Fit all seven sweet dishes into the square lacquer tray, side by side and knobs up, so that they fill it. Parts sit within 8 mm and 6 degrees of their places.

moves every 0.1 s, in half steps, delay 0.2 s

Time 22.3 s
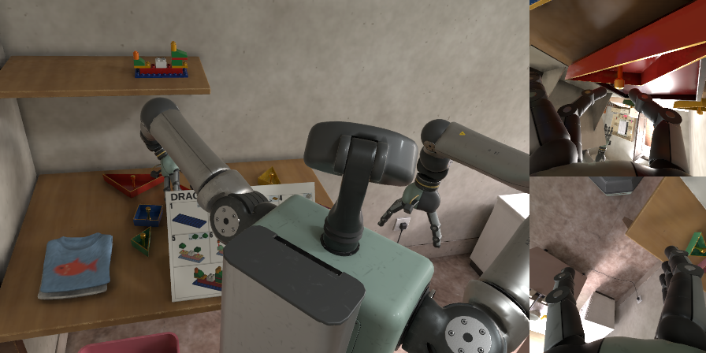C533 R614678468500600500421500561126t500425645i523574647m500574647r477574647e649599403 L454711539559573464537515592031t500525645i523398630m500477647r477397629e444618489

L501506498t500495500m500505500
L499502498t500495500m500505500
Lt500495500m500505500
Lt500495500m500505500
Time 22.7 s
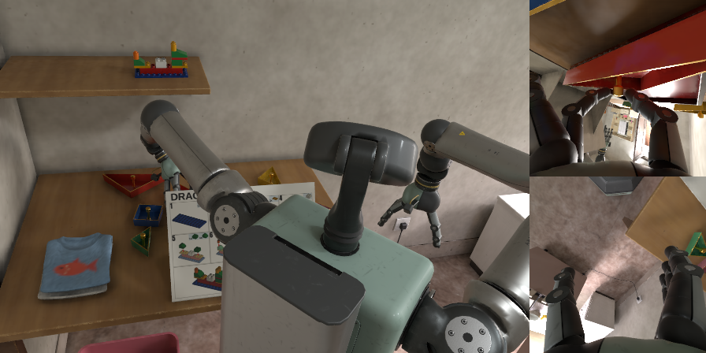C533 R614678468500600500421500561126t500425645i523574647m500574647r477574647e649599403 L454714539559572464537515592020t500520645i523398629m500482647r477397629e444619489

Lt500495500m500501500
Lt500497499i500501501m500505498r500501501
Lt500494497i500505504m500511495r500505504
L501496496t500490495i500506505m500517492r500506505
L501492496i500506505r500506505
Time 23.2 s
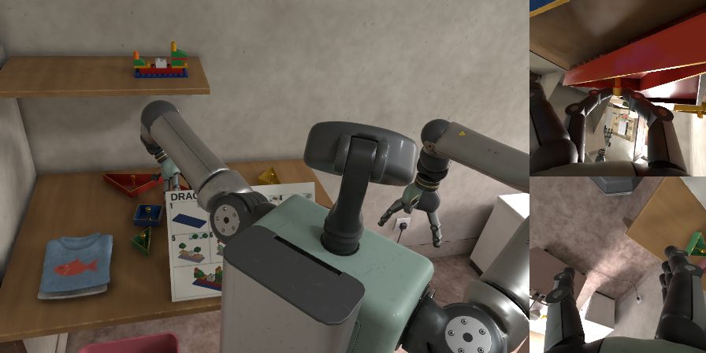C533 R614678468500600500421500561126t500425645i523574647m500574647r477574647e649599403 L454714539559573464537515592012t500515645i523398630m500485647r477398629e444620489

L501486498t500490496i500506505r500506505
L503480495502500493500i500506505m500516494r500506505
L508478492505502486500i500507505r500507505
L517480485508502481500i500507504r500506504
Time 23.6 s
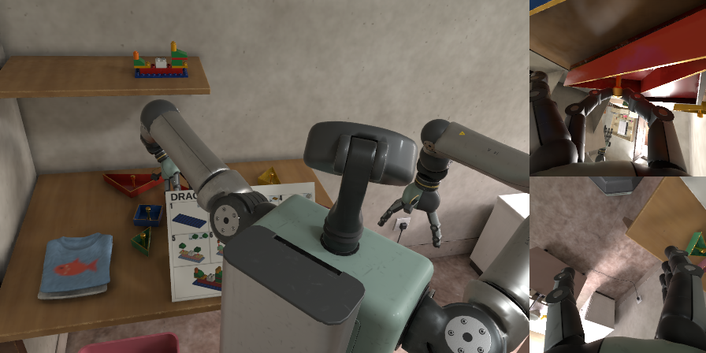C533 R614678468500600500421500561126t500425645i523574647m500574647r477574647e649599403 L454713539559573464537515592010t500514645i523404635m500486646r477404635e444619489

L524486481509502479500
L526492481508500481500i500505503r500504502
L525496483505500486500i500507504r500504502
L517498487504502491500r500504502
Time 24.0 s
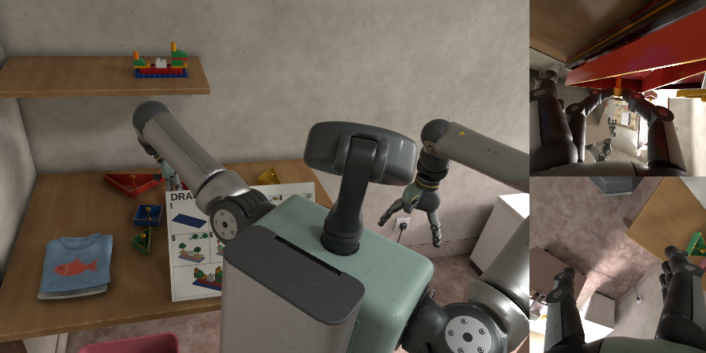C533 R614678467500600500421500561126t500425645i523574647m500574647r477574647e649599403 L458710537569565467540504592010t500514645i523413641m500486646r477412640e438619483

L510500491502502493500r500505502
hold
Li500502501r500505502
hold
